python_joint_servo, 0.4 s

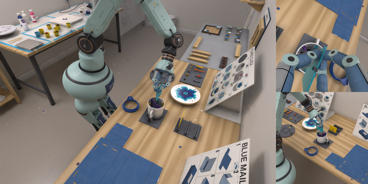R joints 2 23 112 -49 60 -133, 401 -180 182, -16 -64 -75, -97 26 -2, 0, tips 0 -9 146, 5 3 146, -5 3 146. Torso joints 285. Base. Camera 456 -840 737, -17 73 -66, 97 24 1
arm.servo_j([0.041, 0.394, 1.951, -0.848, 1.039, -2.330])
arm.gripper.move(0.000)
arm.move_thumb(0.000, -0.009, 0.146)
arm.move_index(0.005, 0.003, 0.146)
arm.move_middle(-0.005, 0.003, 0.146)
torso.move(0.285)
base.move(0.000, 0.000, 0.000)

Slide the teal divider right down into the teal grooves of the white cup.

arm.servo_j([0.084, 0.414, 1.974, -0.879, 0.987, -2.344])
arm.gripper.move(0.011)
arm.move_thumb(0.000, 0.008, 0.136)
arm.move_index(-0.014, -0.009, 0.131)
arm.move_middle(0.014, -0.009, 0.131)
